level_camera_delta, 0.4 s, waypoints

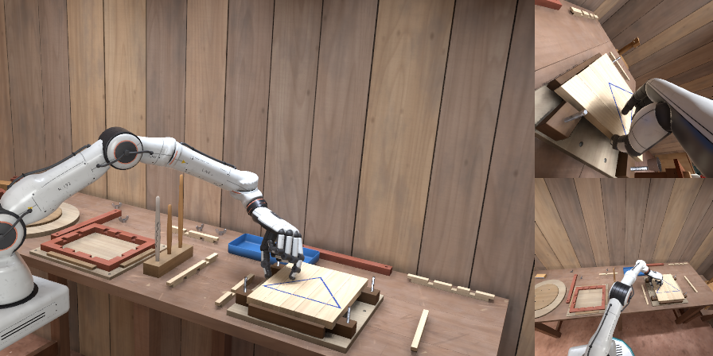R 80 705 1505, -1 91 -42, 88 -19 -44, 35, tips 22 27 177, 22 104 178, 9 62 105, -14 57 94, -31 56 85. Base. Camera 790, 2 27 96, 100 -6 0

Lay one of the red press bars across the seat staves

R489440517501500499495t500504500i500494500m500500500r500500500l500500500
